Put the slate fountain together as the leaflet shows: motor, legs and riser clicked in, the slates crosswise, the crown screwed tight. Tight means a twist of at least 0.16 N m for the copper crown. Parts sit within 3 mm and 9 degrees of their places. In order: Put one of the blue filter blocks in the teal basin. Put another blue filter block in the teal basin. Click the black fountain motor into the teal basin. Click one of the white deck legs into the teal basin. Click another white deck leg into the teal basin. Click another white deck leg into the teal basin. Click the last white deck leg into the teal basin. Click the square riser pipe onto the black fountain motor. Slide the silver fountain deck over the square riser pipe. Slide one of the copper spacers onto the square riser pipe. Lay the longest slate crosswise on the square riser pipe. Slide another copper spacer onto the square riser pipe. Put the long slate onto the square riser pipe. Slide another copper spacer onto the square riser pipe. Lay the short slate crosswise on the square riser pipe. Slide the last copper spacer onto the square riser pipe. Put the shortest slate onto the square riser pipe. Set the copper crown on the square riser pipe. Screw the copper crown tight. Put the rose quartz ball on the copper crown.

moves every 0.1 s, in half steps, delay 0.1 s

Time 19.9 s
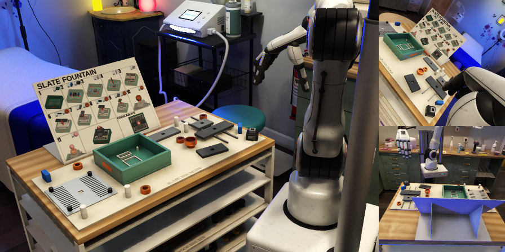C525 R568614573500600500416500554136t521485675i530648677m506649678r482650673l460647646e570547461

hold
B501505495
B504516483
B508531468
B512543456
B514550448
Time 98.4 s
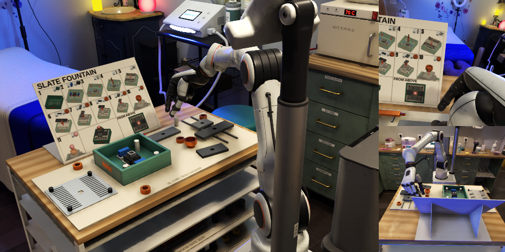C525 R476654625456589485465499594010t522544677i522589678m509562605r486557594l469555584e542579507

R522528552503530499500
R514532530503520499500
R506522510
R502506501
hold
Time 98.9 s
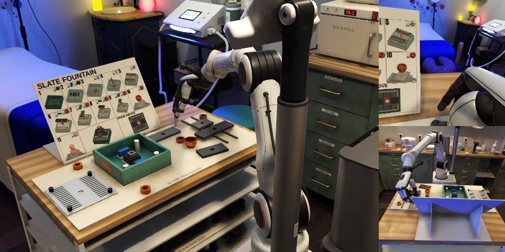C525 R479660634455589492479499598010t522544677i522589678m509562605r486557594l469555584e542580509

hold
hold
hold
R502512496500502500500t500496500i500504500
R502526496
R501530498
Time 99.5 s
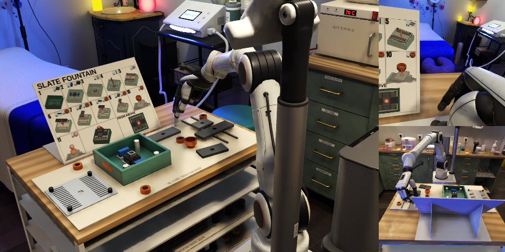C525 R479661634455589492480498598011t522543677i522590678m509562606r486557594l469555584e542580509

R502522501
R503512499
hold
R501498498
hold
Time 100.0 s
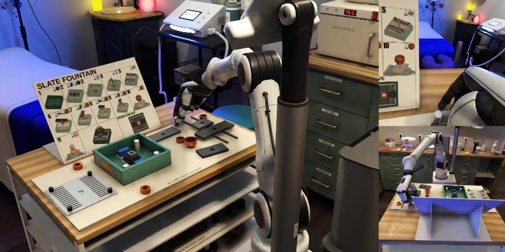C525 R480666634455589493480498598015t521540677i522592678m509562606r486557594l469555584e542581511

hold
hold
hold
R499496497
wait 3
Rt500507500i500495500
Ri501490500
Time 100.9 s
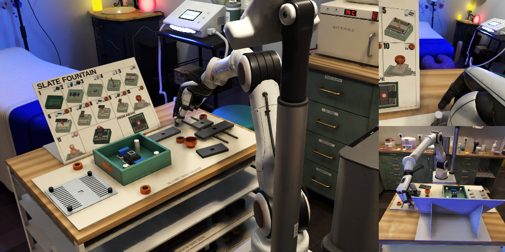C525 R479666634455589493480498598015t521540677i522592678m509562606r486557594l469555584e541581511

Rt500506500i500496500
Rt500505500i500495500
Rt500507498i500494498m499500499r500500499l501500499
Rt501514496i502486496m500500496r500500496l501501497
R501492498t502518493i503482493m500499495l501501496
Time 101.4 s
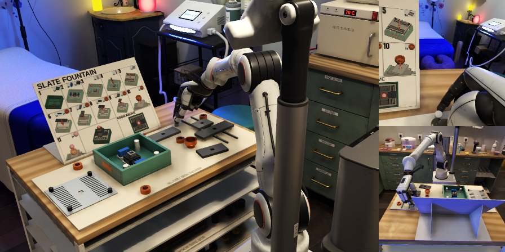C525 R479666634455589493480498598003t521549677i522584678m509562605r486557594l469555584e541581511

R501480498t502516495i503485495m500500495r500500496l501501496
R501466498i503485495m500500495r500500496l501501497
R500456500t501516495i502485495m500500496r500501496l501501497
R500462500501500498500m500500496r500501496l500501497
R501480498t502516495m500500496r500501496l500501497
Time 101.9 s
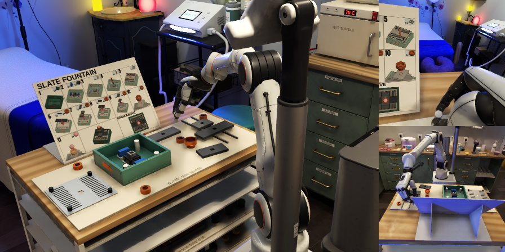C525 R479659634455589493480498598001t521549676i523583678m509562597r486558586l470558578e542580509

hold
R501498498i502486495m500500496r500501496l500501497
Rm500500496l500501497
R494490490t502515496m500501496r500501497
R481476476499502502500r499502498
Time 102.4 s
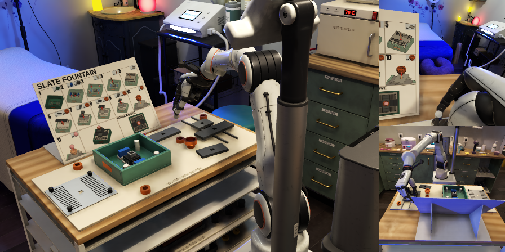C525 R479658634456589493480498598002t521550676i522583678m509562591r486559581l469559573e542580508

R469468457500504504500
R457468435500506504500
R449472421500506504500t503514496i502487496m500501499r500501499
R445476419501504503500
R444480421499504502500t503513496i502488496
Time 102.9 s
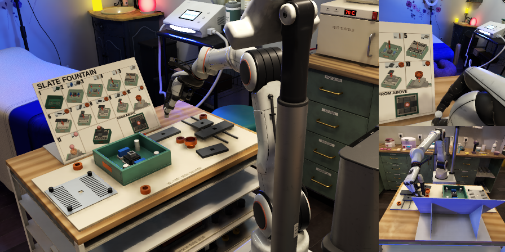C525 R468650619452588495485497599003t521549676i522583678m509564589r486560579l469559572e542574492

R446486422498506504500t502513496
R444490421499506506500t502512496
R443490423500504504500
R444490421498504504500
R446492422498504504500t502514496
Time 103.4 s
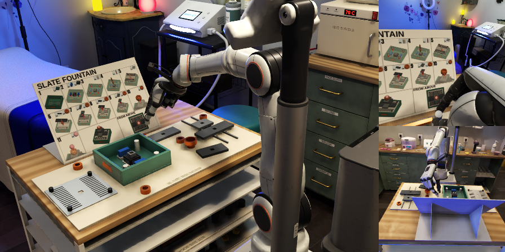C525 R452647598448586499491496600003t522549676i523583678m509564589r486561579l469559572e545571478

R443496419500504504500t502515496i502486496
R442502416499504506500
R441508415497506505500
R442516418498506504500t502513496i502487496
R443526427500504504500t502512496i502488496
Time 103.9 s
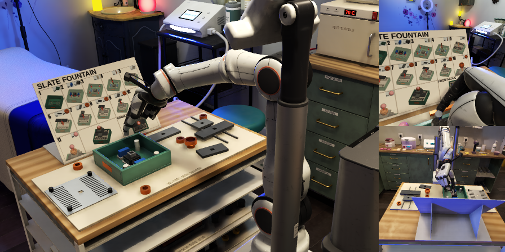C525 R437647578445584501496496600003t522550676i522583678m509564589r486561579l469559572e548571472

R451544438499504506500t502510497i502490497
R461552457
R476550481498502504500t502510497i501491497
R488534496
R497516501
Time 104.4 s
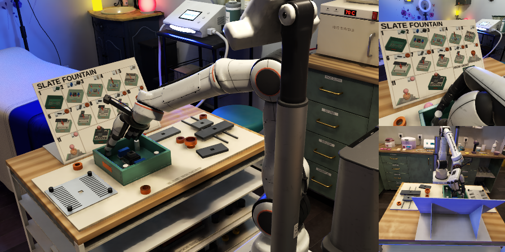C525 R425659564443582503500496600003t522549676i523584678m509564589r486561579l469559572e544571474

hold
Rt502511497i502489497
hold
hold
hold
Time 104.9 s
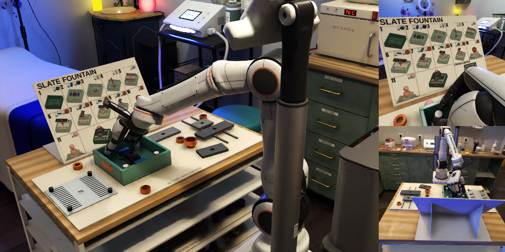C525 R424660564442582503500496600003t522549676i523583678m509564589r486561579l469559572e544571474

R504498502
hold
R502498501t501510498i501490497
hold
hold
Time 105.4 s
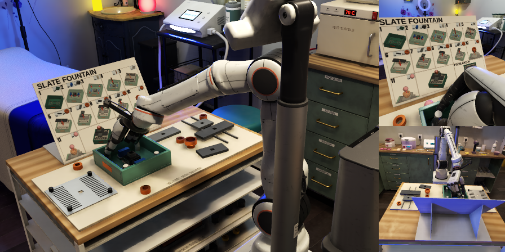C525 R425660564442582503500496600003t522549677i523584678m509564589r486561579l469559572e544571474

R498500499501500498500t501508497i501492497
R496502498t501507498i501493498
R496506498501500498500t501506498r500501500
R501510498502500496500t501509498i501492498m500500501
Ri501491497
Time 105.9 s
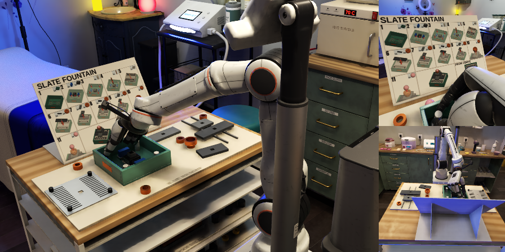C525 R424662564444583504500496600003t522549677i522584678m509564589r486561579l469559572e543571475

hold
R500498500
Ri501492498
R500498500499500497500
R497502501498500490500
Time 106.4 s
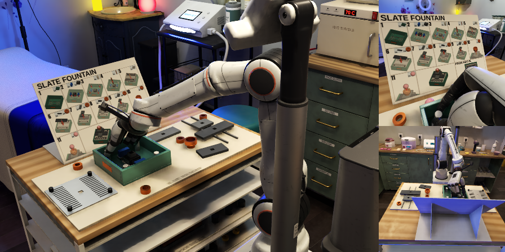C525 R424662564445583504500495600003t522549677i522584678m510564589r486561579l469559572e542571475

R493506501499500481500t501507498
R491510500498500483500i501492498
R496510498498500490500t501506498i501493498
R500510500
Rt502506498i501495498r499500501
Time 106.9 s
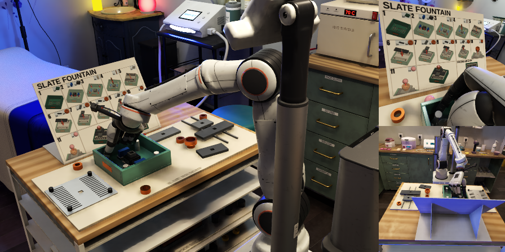C525 R423664564455589503500496600004t522548677i522583678m510564589r486561579l469559572e538572477

R500500500t502508498l501500501
R500492500t501510497i501494498
R500490500t501513496i501491497r500500499
R502494501t502514496i502488496l500500499
Ri502487496
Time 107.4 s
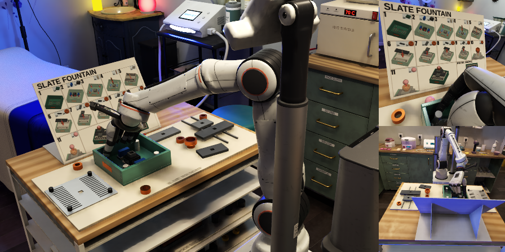C525 R423663564455589503500497600003t522549676i522583678m510564590r485561580l469559573e538572477

Rt502514496
Rm500500499
R503502499499500502500
R504504500498500504500
hold
Rt502513496i502488496
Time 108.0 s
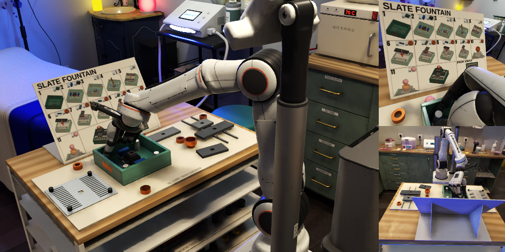C525 R423664564453588502500497600003t522549676i523583678m510564589r486561579l468559572e539572477

hold
hold
Rt501506498i501494498
Rt500501500i499500500
Rt500499500i500501500
Rt500499500i500502500
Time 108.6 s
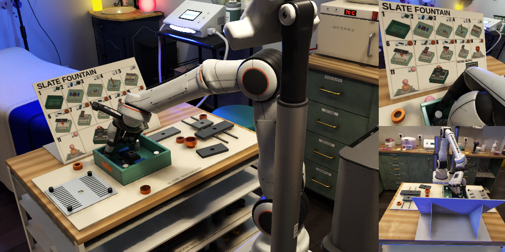C525 R423664564453588502500497600005t522548677i522584678m510564589r486561579l468559572e539572477

Rt500499500i500503500
Rt500499499
Ri499504500
Rt501499500i499505501
R501500503i499505501
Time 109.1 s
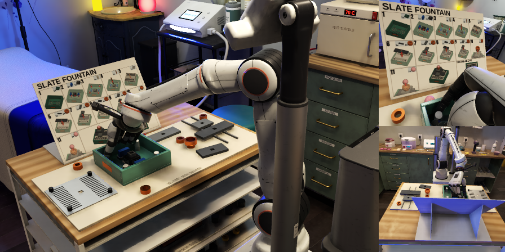C525 R423664564453588502500497600007t521545676i523584677m510564589r486561579l468559572e539572477

R501500503497500501500i499505501
Ri499506501
R499500502
Ri499507501
hold
Ri499508502
Rt500504500i500501501m499498517r500496514l502496513
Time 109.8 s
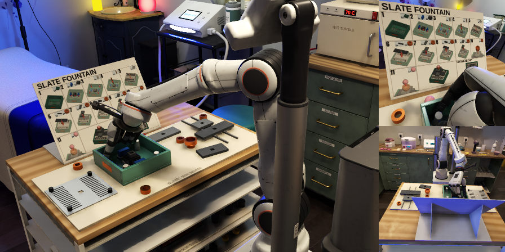C525 R423663564453588502500498600007t521546676i522585677m510564589r486561579l468559572e539572477

Ri500500501
R500502504t500504500i500498501l501498509
R502502505498500499500t500504499i500498499
R502504505t501514496i502489496m500500497r500501497l500501497
Rt502523492i503482493m500499495r500500496l501500496
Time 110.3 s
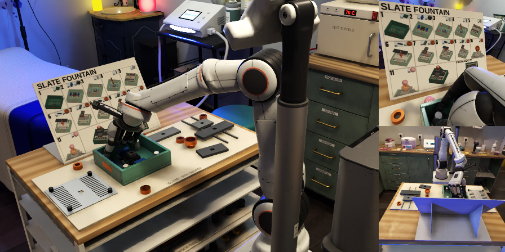C525 R423663564453588501500499600003t522547677i523582677m509562605r486557593l470555584e538572477

Rt502522493i503485495m500500495r500500496l501501496
Ri503485495m500500495r500500496l501501496
Rm500500496r500501496
R497504501t502519494i502486495m500500496r500501496l500501497
R496508498t501518494i501487495m500500496r500501496l500501497
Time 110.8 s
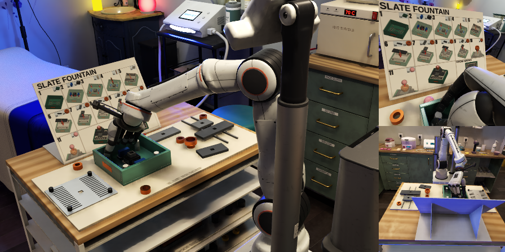C525 R423663565453588501501499600002t522549676i523582677m509562598r486557586l470557578e538572477

R497510496t501517495i501488496m500500496r500501496l500501497
R499512497m500500496r500501496l500501497
R499506497i502488496m500500496r500501497l500501497
R501498498t502516495m500501496r500502498
R501494498t502515496i502488496r499502499
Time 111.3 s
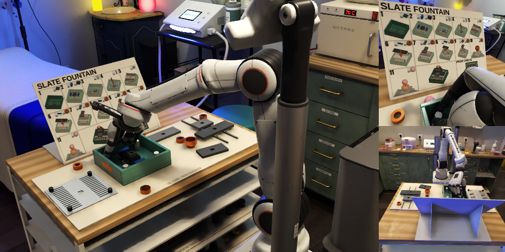C525 R423664564453588502501498600002t522549676i523582677m509563592r486559581l469559573e538572477

Rt501512497i501491497m500501498r499502499
R501494498t501513496i501490496
Ri502489496
Rt502512496i502490496
Rt501506498i501495498
Rt500499500i500500501
Ri500501500
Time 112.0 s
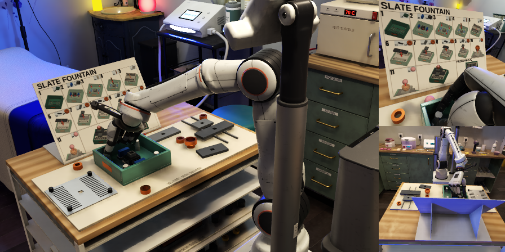C525 R423663564454589501501499600003t521549676i522584678m509564589r486561579l469559572e539572477

Rt500498500i500501500
Rt500498500i500502499
Rt500497500
R502498501i499503500
hold
R504486502i499504500
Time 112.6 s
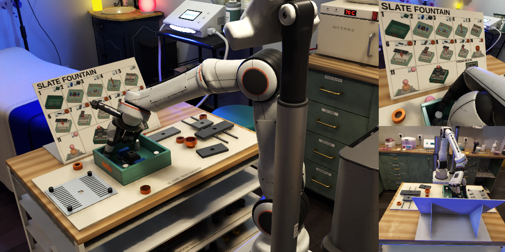C525 R423663564453588501500499600007t521546676i522585677m509564589r486561579l469559572e539572477

R506466501
R512454511499494502500
R518454525500486504500t500499500m500500503r500499502l500499502
R522462536499480506500i500499501
R522476541498480508500m500498510r500498508l501497507
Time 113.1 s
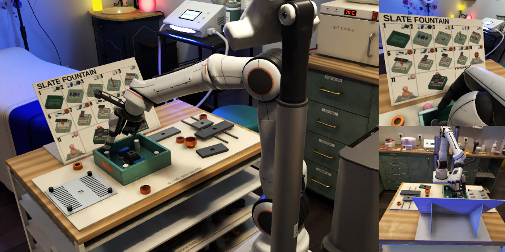C525 R425654567452587498493499600010t521545676i522590677m509564590r486560581l468559573e543571476

R522488541498482508500m500499506r500498506l501499504
R520496540499484506500i500499500m499499509r500499504l502497505
R520496540499486506500m499500508r500500503l501498504
R520498540499484506500r500500503
R520498540499484506500r500500503l501500503
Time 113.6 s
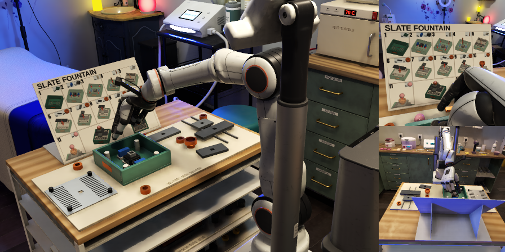C525 R430651578448584488477500597009t521545676i522589678m509562603r486558589l470555581e541572480

R520498540499484506500m500500501r500500503
R521500542498482508500m500500501r500500503l500501502
R524504553497478510500
R528506564497474510500r500499502
R528512571494470511500
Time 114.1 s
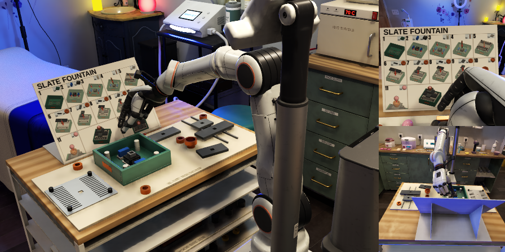C525 R435651588446581478461500592009t521545676i522589678m509562605r486558593l470555584e539573489

R528520571494468511500
R526540559494472511500
R519554541495478509500
R509552518497488505500
R504542505
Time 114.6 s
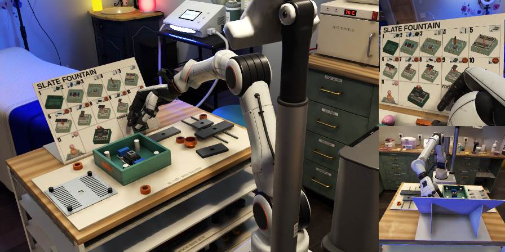C525 R441659604448575460438499578009t521545676i522589678m509562605r486557594l469555585e534584514

R501522498
hold
hold
hold
hold
hold
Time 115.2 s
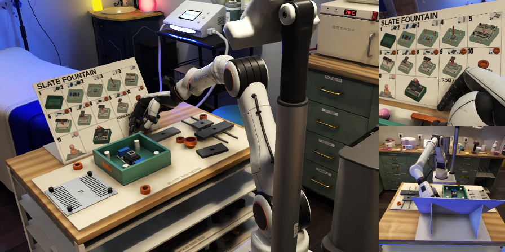C525 R442665605448575459437499578009t521545676i522589678m509562605r486557594l469555585e533586517

R500498496
hold
hold
hold
R501510498
R502522496499500502500
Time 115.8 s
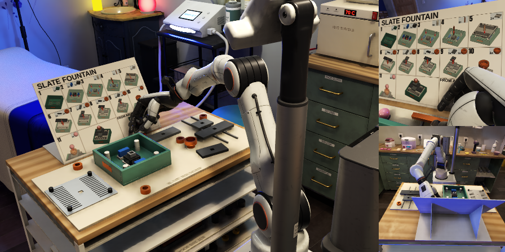C525 R441666605448575459437499578009t521545676i522589678m509562605r486557594l470555585e533586517

R501526498
R499520502
R500512500
hold
hold
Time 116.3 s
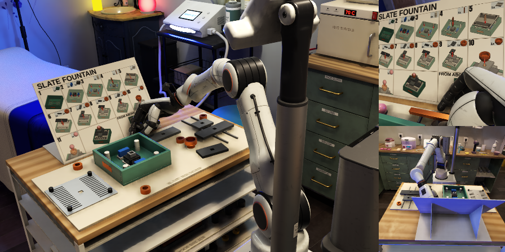C525 R441671605447574458437499578009t521545676i522589678m509562605r486557594l469555585e532588519

hold
Rt500502500i500496500
Rt500504500i500494500
Ri500494500
Rt500504500i501494500
Rt500503500
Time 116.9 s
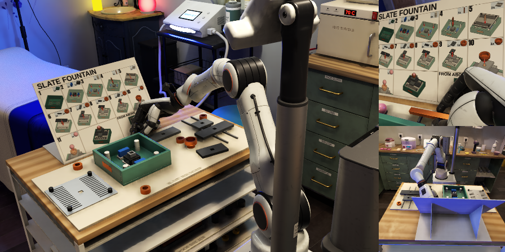C525 R441671605447574458437499578002t521548676i522582679m509562605r486557594l470555585e533588519

Rt500504500
R501496498t500502499i500495498
R499488497t501508497i502489496m500500497r500501497l501501497
R499478497t502513496i503484495m500499495r500500496l501501496
R499462497i502486496r500500496
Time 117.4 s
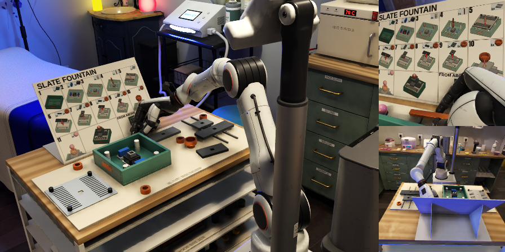C525 R441669605447574458437499578000t521550676i523579678m509562604r486557592l470556583e533587518

R501454498t502515496i502485495m500500495r500500496l501501496
R501466498t502513496i502487495m500500495r500500496
Rt502511497i502489496m500500496r500501496l501501497
Rt501509497i501491497m500500496r500501496l500501497
Ri501492497m500500496r500501496l500501497
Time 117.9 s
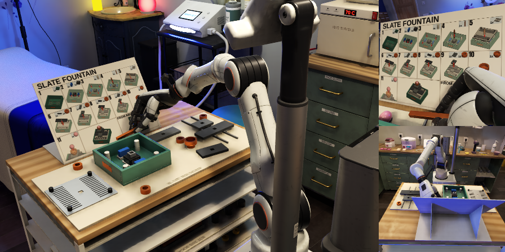C525 R441663605448574458437499578000t521550676i523578678m509562596r486558585l470558577e533586516

R501494498500498500500t501508498m500500496r499501496l500501497
R500476500505490494500i501493497m500501496r499501497l500501497
R498456499514482487500t502510497i502491497r499501497
R497444496518476482500t502511497m500501497r500502498
R497444494520474483500t502512497i502490497m500501498l500500499
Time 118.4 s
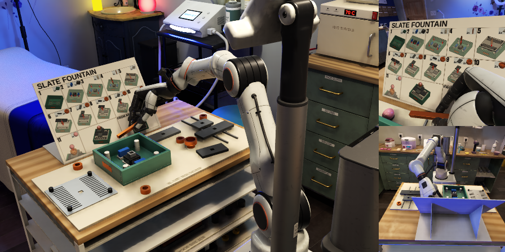C525 R441655604459582459428499570000t521550676i524579678m509563590r486559580l469559573e532586516

R498446495519474485500i501489496r500502499
R497446492519474485500
R498446487521474486500t502510497
R500446482522474489500t502509497i502490497
R499446477522474489500i502491497
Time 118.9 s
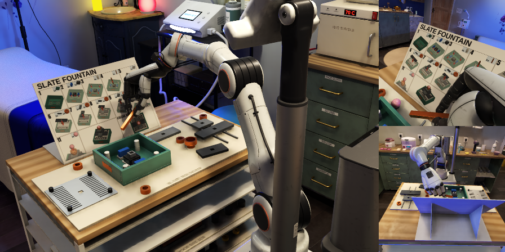C525 R441644603478592468414497552000t521551676i523579678m509564589r486561579l469559572e530587516

R497450476522474489500
R496452473523474491500
R498454470523474491500t502510497i501490497
R501456467523476494500t502511497
R502458462523474494500i501489496
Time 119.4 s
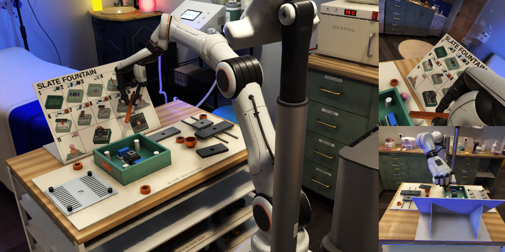C525 R442631597492599487404497529000t522551676i523579678m509564589r486561579l469559572e528584512

R503462459522474496500
R502464454524474497500t501509497i501490496
R503470452523476499500
R504478450523476499500
R505486446522474500500t502513496i502488496
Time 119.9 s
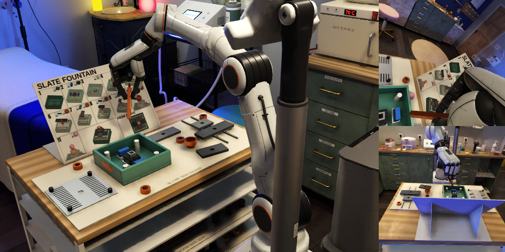C525 R442622585496599512400496502000t521550676i523578678m509564589r486561579l469559572e533576497

R505488442524474501500t502515496i502487496
R507496443523474503500i502486495
R508504446522476505500
R510512451521476507500t502513496i502486495
R512518452523474508500t502512496i502488496
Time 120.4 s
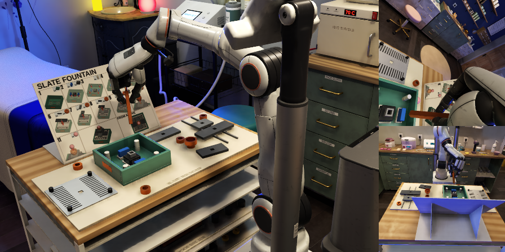C525 R443622571487594533403495476000t521551676i523578678m509564589r486561579l469559572e543571480

R511526454523474508500t502511497i502489496
R507532456522474509500t502510497
R506538463520474510500t501510497i501490497
R509544471519474512500
R507548479519474512500
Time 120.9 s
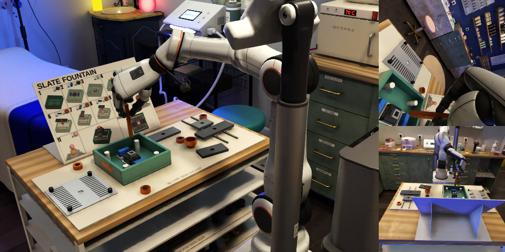C525 R444630562470584546411494454000t522551676i523579678m509564589r486561579l469559572e551570469

R506550488518476514500t502509497
R505550496514480512500t501508498i501491497
R502540501510488507500
R502524501505494503500
Ri501492497
